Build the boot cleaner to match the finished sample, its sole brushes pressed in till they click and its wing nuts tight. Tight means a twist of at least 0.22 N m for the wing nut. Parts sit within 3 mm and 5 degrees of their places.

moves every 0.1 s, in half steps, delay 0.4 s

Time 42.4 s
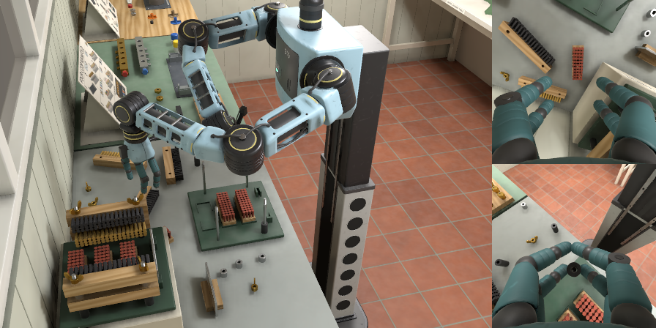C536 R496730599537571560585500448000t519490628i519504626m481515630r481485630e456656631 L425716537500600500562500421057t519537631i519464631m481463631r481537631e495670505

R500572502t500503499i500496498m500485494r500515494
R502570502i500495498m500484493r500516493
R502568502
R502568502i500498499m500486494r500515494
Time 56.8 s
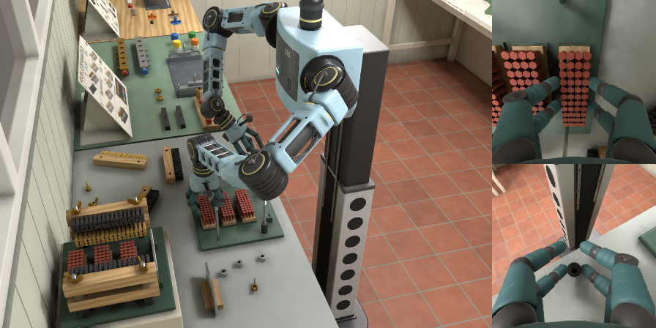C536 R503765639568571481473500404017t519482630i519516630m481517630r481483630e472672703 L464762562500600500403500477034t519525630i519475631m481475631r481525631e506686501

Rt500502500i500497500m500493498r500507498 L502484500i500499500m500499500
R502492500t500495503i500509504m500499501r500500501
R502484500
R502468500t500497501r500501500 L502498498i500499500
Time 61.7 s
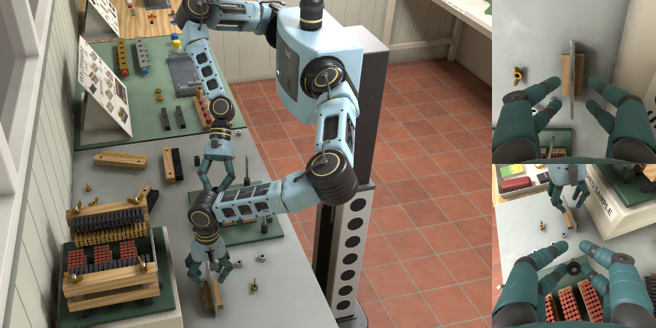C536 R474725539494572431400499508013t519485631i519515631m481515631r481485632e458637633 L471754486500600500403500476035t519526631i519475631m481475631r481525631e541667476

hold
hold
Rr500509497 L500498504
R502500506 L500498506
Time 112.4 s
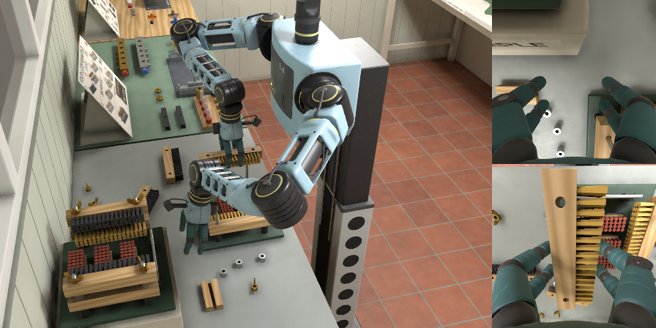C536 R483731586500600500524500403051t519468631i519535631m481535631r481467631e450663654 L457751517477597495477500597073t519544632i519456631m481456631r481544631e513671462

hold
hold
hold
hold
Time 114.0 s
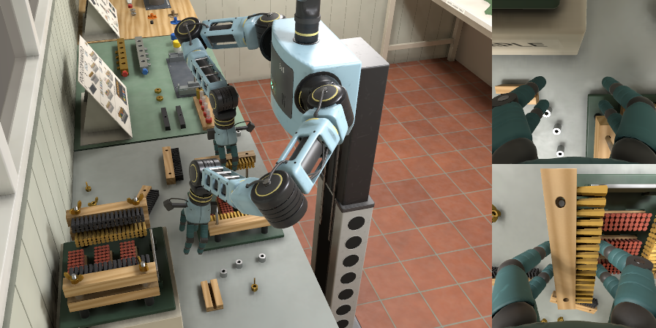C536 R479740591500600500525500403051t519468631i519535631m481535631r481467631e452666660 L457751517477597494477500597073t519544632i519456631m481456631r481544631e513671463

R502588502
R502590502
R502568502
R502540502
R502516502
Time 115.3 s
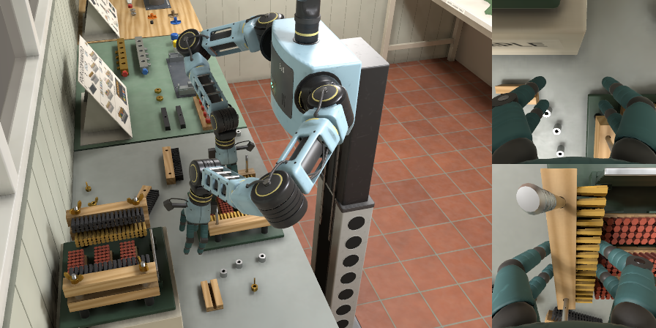C536 R479757591500600500525500403051t519468631i519535631m481535631r481467631e454674657 L457751517477597494477500597073t519544632i519456631m481456631r481544631e513671463

R502494502t500498500i500502500m500502500r500498500 L512484470492424518500t500490500i500511500m500511500r500489500
R502484502t500496500i500504500m500504500r500496500 L518486460488404522500t500489500i500512500m500512500r500488500
R496470500500508500500t500490500i500509500m500509500r500490500 L526494454482398522500t500494499i500509499m500509499r500491499
R486454498500522498500t500490500i500509500m500510500 L530502456478394520500t500495500i500504500m500504500r500496500
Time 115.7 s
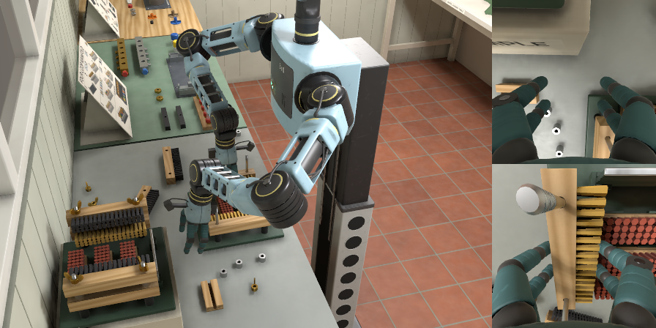C536 R479757591500600500525500403052t519467631i519536631m481535631r481467631e454674657 L457750516477597493473500596063t519539632i519460631m481460631r481540632e513671463

R468446498500546494500t500494500i500504500m500505500r500494500 L536508460476392516500t500492498i500510498m500510498r500490498
R448446500500572490500m500501500 L540514466474392514500t500485496i500520494m500520494r500480494e468540540
R430450504500592488500m500499500 L544518476472392508500t500499500i500501500m500501500r500499500e456532546
R420456508498602486500 L550524484470394504500t500505502i500494502m500494502r500506502e442516552
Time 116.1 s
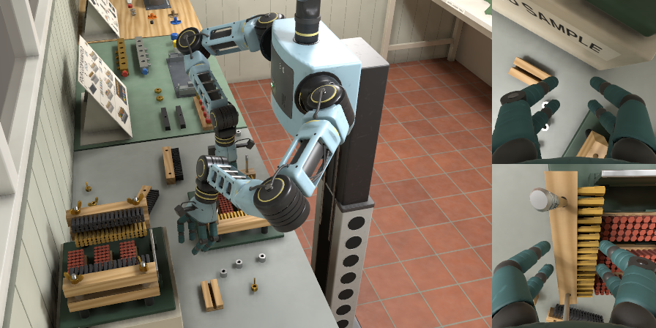C536 R478754591500600500522500403067t519459631i519542631m481542631r481460631e453673658 L460749509475593472427500568039t519528631i519473631m481473631r481527631e514674463

R416464516494606486500m500499500 L552526492470394498500t500507502e434502554
R416470524492608488500 L554528498470394494500i500495501m500495501r500505501e432494556
R418478532490608490500 L550528506472396490500t500501500e438490554
R420484540490606490500 L544528510474402488500e446490552
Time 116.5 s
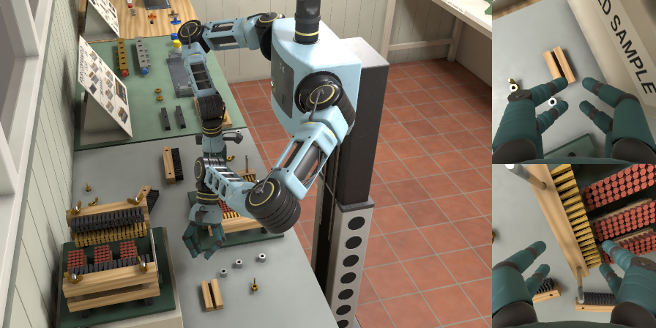C536 R469745590505600499481500402073t519456631i519545631m481545631r481456631e454669662 L467751503494586449401500512022t519520630i519482629m481482629r481518629e510680468

R424490546488606492500 L532520510482422488500e460492542
R428496552486606496500 L518512506490452492500e476494526
R434502556486606498500
R438506562486606500500
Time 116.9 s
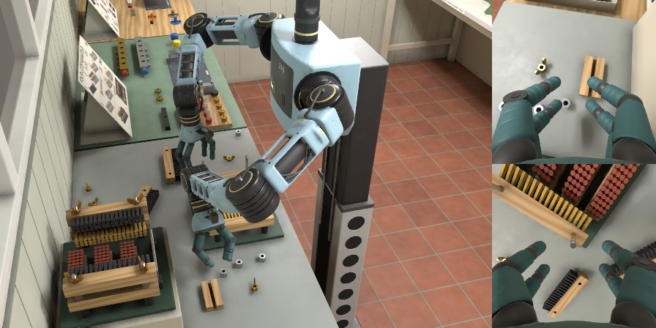C536 R456741593510599491432500427073t519456631i519545631m481544631r481456631e459666672 L476756502526577442409500459034t519525631i519475631m481475631r481525631e499680476

R444512566486606502500
R448516570486606504500
R456522570486606508500
R462526570488604510500
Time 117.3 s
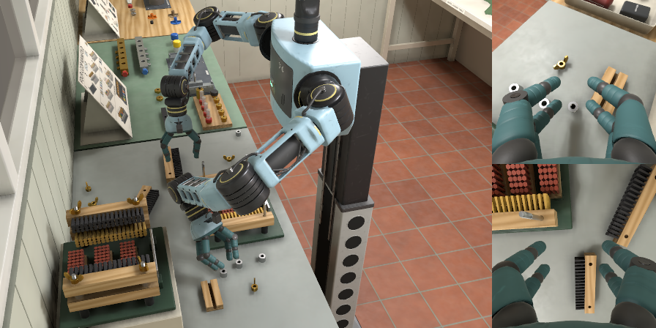C536 R442740602503597478401500489073t519456631i519545631m481544631r481456631e466665682 L480758504549571449428500430034t519525631i519475631m481475631r481525631e494679481

R472528562490600510500
R482526548492592510500
R490520530494572510500
R498512514496542506500
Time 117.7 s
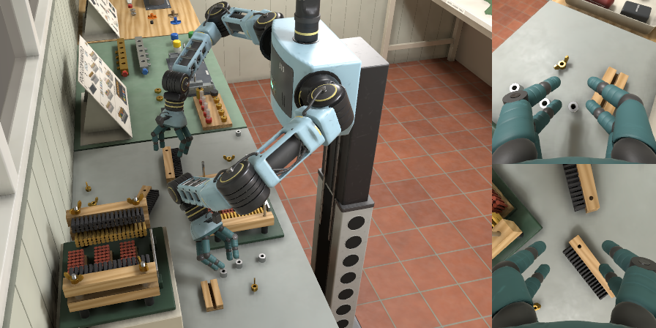C536 R432743614485595473413500549072t519456631i519544631m481544631r481456631e475664690 L480758504549571449428500430034t519525631i519475631m481475631r481525631e494679481

R500504504498518504500
hold
hold
hold
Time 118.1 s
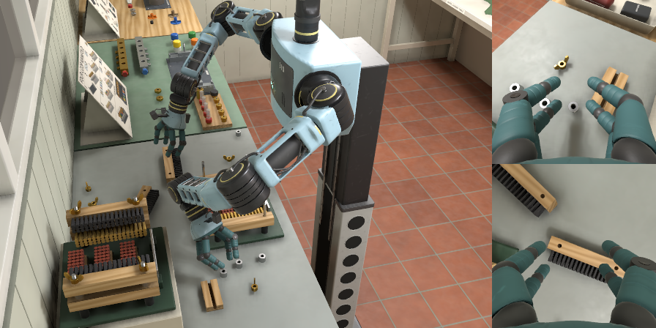C536 R428747622468593480448500585072t519456631i519544631m481544631r481456631e480664693 L480758504549571449428500430034t519525631i519475631m481475631r481525631e494679481

L504516500
L504534500
L504546500
L502546500
L502538500
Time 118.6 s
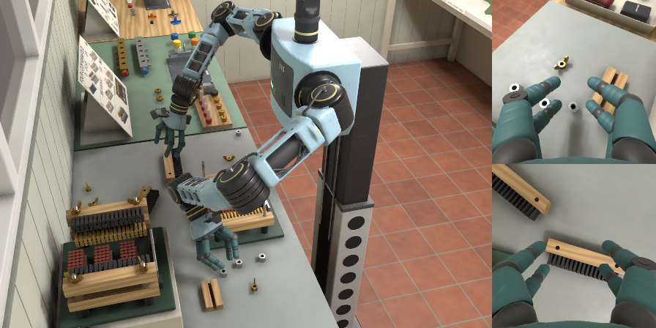C536 R428748622467592481451500587072t519456631i519544631m481544631r481456631e480665693 L480758504549571449428500430034t519525631i519475631m481475631r481525631e494679481

L502526500
L502514500
hold
L502502500500500502500
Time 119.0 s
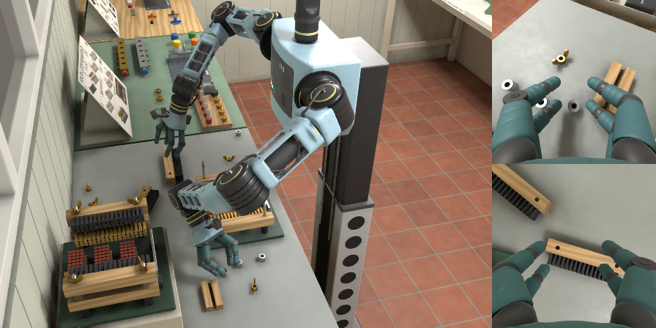C536 R428748622467592481451500587072t519456631i519544631m481544631r481456631e480665693 L480765504550570449428501430034t519525631i519475631m481475631r481525631e494682484

hold
hold
hold
Lt500490500i500510500m500511500r500489500
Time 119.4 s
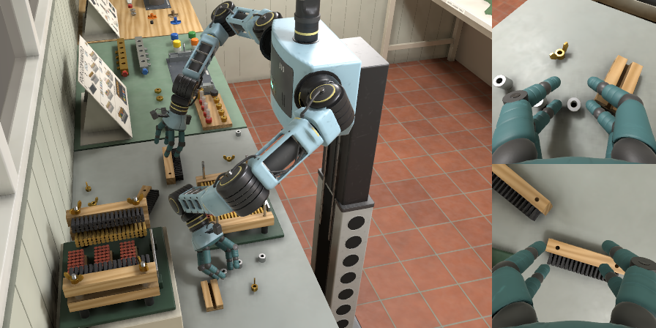C536 R428748622467592481451500587072t519456631i519544631m481544631r481456631e480665693 L480768504550570449428500430034t519525631i519475631m481475631r481525631e494684486

L502498498t500494499i500509498m500509498r500491498
Lt500496500i500504500m500504500r500496500
Lt500496500i500504500m500504500r500496500
Lt500491497i500511496m500512496r500488496
Lt500497500i500503500m500503500r500497500
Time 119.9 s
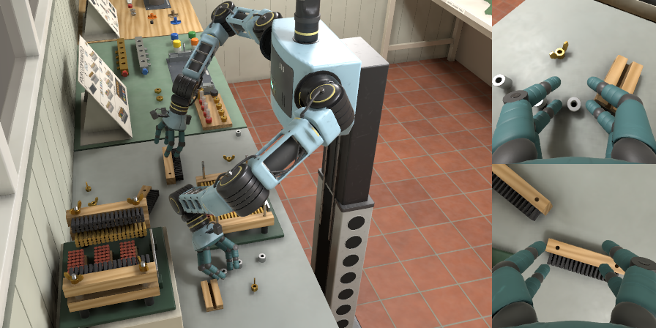C536 R428748622467592481451500587072t519456631i519544631m481544631r481456631e480665693 L480768504549571449428500430030t519523631i519477631m481477631r481523631e494684486

Lt500495498i500508497m500509496r500490496
Lt500490496i500515493m500520491r500480491
L502496500t500488494i500518491m500523489r500477489
L502490500t500494497i500510495m500519491r500481491
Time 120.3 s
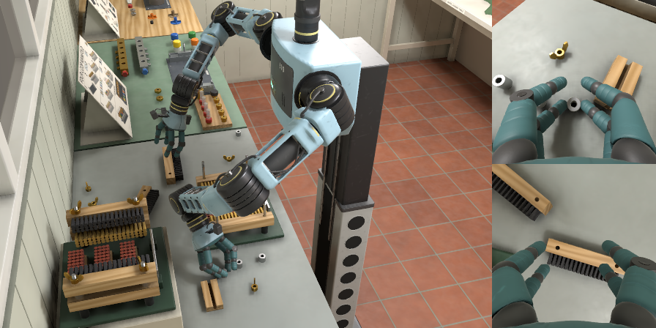C536 R428748622467592481451500587072t519456631i519544631m481544631r481456631e480665693 L480768504549571449428500430014t519515630i519485630m481484631r481516631e494684486

L502476500t500508503i500490505m500500501r500500501
L504460498
L504450498t500506503m500500501r500500501
L504446498m500502501
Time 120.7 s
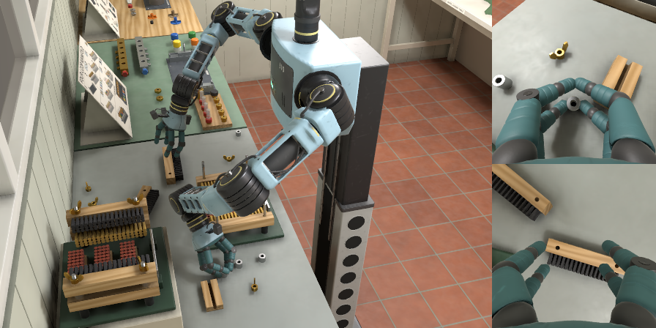C536 R428748622467592481451500587072t519456631i519544631m481544631r481456631e480665693 L480768504549571449428500430000t519507627i519496626m481485630r481515630e494684486

L502454498r500498500e494470488
L502470500m500503500r500497500
hold
Lm500503499r500497499
